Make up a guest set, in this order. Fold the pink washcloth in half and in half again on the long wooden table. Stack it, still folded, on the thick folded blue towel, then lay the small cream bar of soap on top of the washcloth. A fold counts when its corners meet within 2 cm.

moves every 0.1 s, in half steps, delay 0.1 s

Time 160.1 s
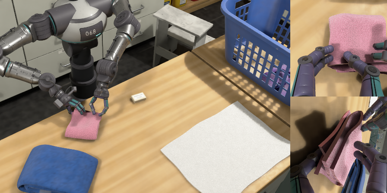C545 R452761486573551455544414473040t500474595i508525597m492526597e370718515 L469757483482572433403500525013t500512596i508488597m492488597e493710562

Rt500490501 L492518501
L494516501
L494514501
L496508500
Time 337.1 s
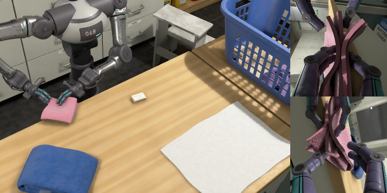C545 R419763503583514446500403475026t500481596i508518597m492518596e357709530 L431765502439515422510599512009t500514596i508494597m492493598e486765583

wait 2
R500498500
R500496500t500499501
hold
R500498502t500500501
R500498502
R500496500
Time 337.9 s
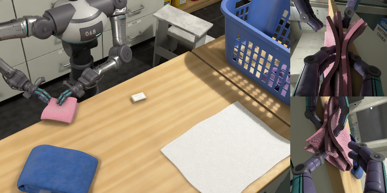C545 R419763504583514446500403475025t500481596i508518597m492518596e356709530 L431765502439515422509599512009t500514596i508494597m492493598e486765583

hold
R500498500
hold
hold
R492500505496500502500t500500499
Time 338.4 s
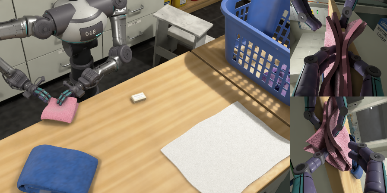C545 R419762503583514446500403475025t500481597i508518597m492518596e356708530 L431765502439515422509599512009t500514596i508494597m492493598e486765583

R487500509494500505500
R485500512492500505500
R485500512492500505500
R487500509492500505500
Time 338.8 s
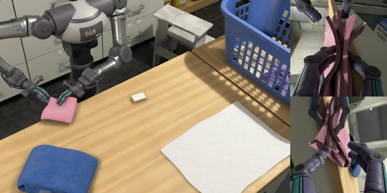C545 R416762506582514445503402481025t500482596i508518597m492518596e356707531 L431765502439515422509599512009t500514596i508494597m492493598e486765583

R487502509493500507500
R487502509491500507500e504494496
R485502512489500507500
R485502512489500507500
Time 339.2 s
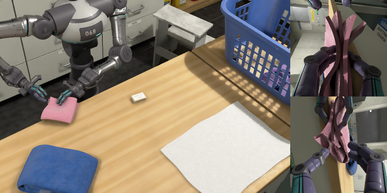C545 R413763508582514444508401487025t500481596i508518597m492518596e357706531 L431765502439515422509599512009t500514596i508494597m492493598e486765583

R485502510489500507500
R489500507
hold
hold
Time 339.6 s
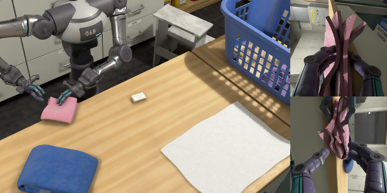C545 R411763509581514443511401492025t500481596i508518597m492518596e357705531 L431765502439515422509599512009t500514596i508494597m492493598e486765583

hold
R502504500t500496500i500504500m500504500
R504508498t500492500i500508500m500508500
R506508495t500490500i500511500m500511500
R506506497t500489500i500512500m500512500
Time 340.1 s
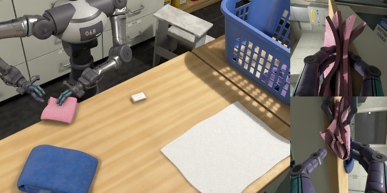C545 R412764508581514443511401492042t500473596i508526597m492526597e357707531 L431765502439515422509599512009t500514596i508494597m492493598e486765583

R504506498t500489500i500511500m500511500
R504508498
R504508498
R504508498
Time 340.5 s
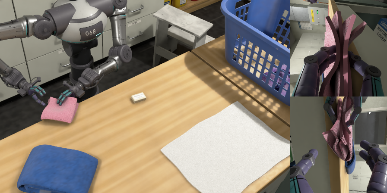C545 R413766508581514443511401492059t500464596i508534597m492534597e357709530 L431765502439515422509599512009t500514596i508494597m492493598e486765583

R504506498
R506506497
R509504493
R515500490
